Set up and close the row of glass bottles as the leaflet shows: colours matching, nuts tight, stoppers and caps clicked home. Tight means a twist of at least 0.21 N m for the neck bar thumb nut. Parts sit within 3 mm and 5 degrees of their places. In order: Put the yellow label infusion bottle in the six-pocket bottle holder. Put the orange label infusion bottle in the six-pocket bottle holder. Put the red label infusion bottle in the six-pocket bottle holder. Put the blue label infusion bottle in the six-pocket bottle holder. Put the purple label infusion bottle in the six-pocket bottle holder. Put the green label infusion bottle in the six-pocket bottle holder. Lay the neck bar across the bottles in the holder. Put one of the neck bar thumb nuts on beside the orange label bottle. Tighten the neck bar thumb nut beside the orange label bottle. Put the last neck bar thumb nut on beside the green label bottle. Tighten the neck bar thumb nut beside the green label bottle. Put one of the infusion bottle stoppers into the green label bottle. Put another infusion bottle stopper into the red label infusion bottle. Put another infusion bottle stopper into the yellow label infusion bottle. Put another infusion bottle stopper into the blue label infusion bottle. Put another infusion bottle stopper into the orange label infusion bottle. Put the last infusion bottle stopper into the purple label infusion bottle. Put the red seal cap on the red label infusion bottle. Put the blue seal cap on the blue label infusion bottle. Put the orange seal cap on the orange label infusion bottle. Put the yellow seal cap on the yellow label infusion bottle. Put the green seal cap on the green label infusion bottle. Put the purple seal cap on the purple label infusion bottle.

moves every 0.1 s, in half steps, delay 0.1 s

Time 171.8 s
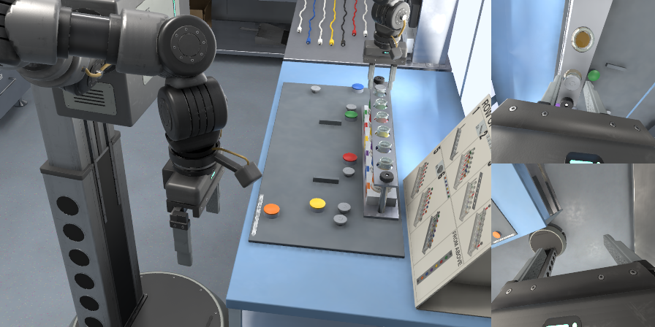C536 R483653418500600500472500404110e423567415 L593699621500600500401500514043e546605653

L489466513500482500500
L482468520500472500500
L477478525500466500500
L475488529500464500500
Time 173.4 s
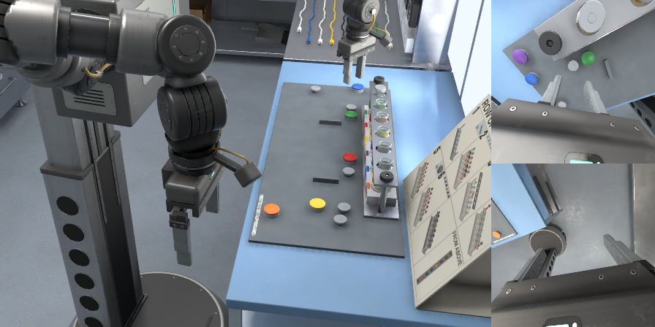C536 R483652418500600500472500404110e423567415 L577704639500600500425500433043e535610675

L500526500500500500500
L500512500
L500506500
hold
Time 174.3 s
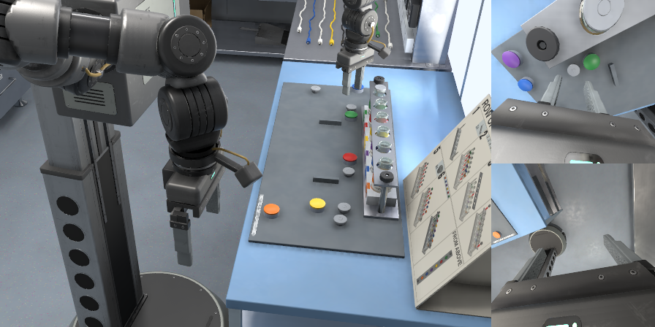C536 R483653418500600500472500404110e423567414 L577712639500600500426500433043e536614674

L500558500
L502550500
L502532500
L500516500
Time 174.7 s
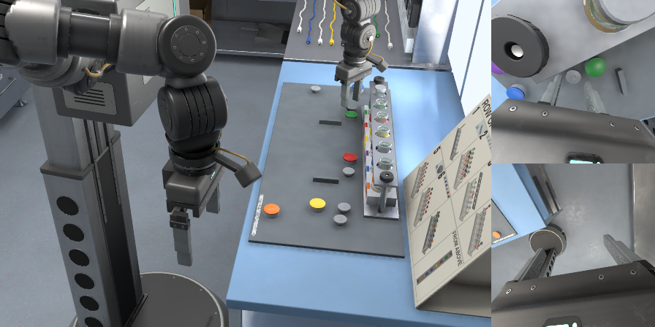C536 R484653418500600500472500404110e423567414 L577722639500600500426500433043e537620672

hold
hold
hold
L500500500500500500477
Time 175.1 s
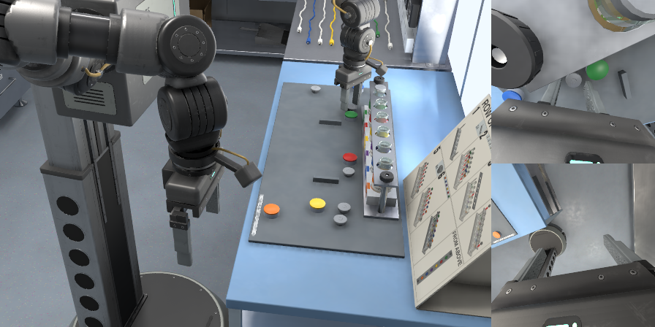C536 R483653418500600500472500404110e423567414 L577724639500600500426500433043e537621672

hold
hold
hold
L500498500
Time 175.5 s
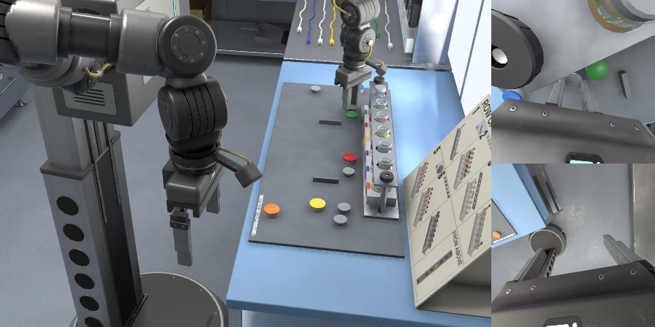C536 R483653418500600500472500404110e423567414 L577724639500600500426500433029e537621672

L500488500
L500472500
L500448500
L500426500
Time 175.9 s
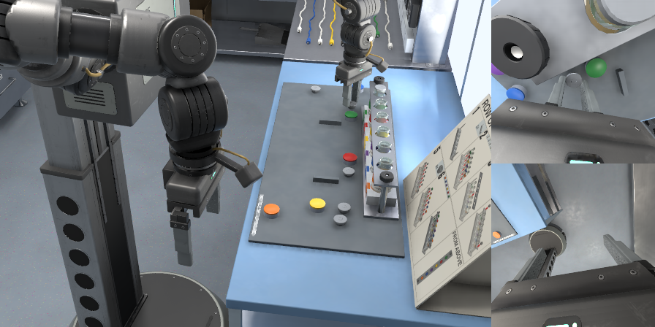C536 R484653418500600500472500404110e423567414 L577720639500600500426500433029e537620672

L500408498
L501400494500504500500e492444505
L507408477500516502500
L516422460500528502500
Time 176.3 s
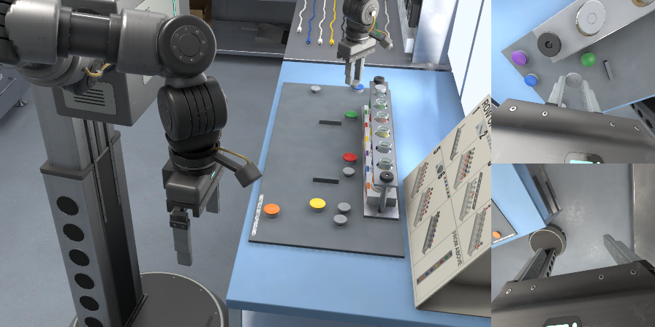C536 R483653418500600500472500404110e423567414 L577701638501600500424500435029e534610675

L520442449502536502500
L522460449502538500500
L522472447500538500500
L520478449500536500500
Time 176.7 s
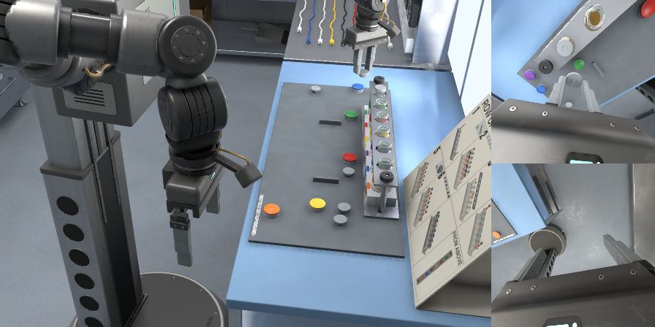C536 R484653417500600500472500404110e423567414 L582689628500600500410500457029e538603668

L518484450500538500500
L520486449500538500500
L520492447500538500500
L520496449500536500500
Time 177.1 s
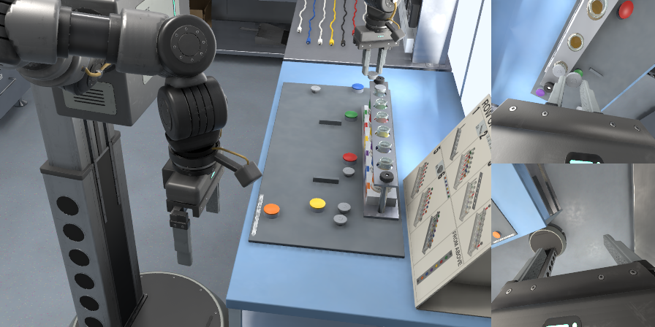C536 R483653418500600500472500404110e423567414 L586686617500600500401500483029e543599658

L521504451500536498500
L519512454498534498500
L514522464498526500500
L510530479500516500500
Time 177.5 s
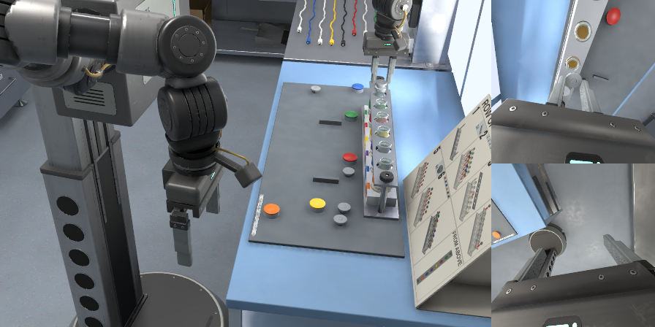C536 R483653418500600500472500404110e423567414 L590688607500600500400500509029e547599647

L505526491
L500518498
L500508500
L498504500
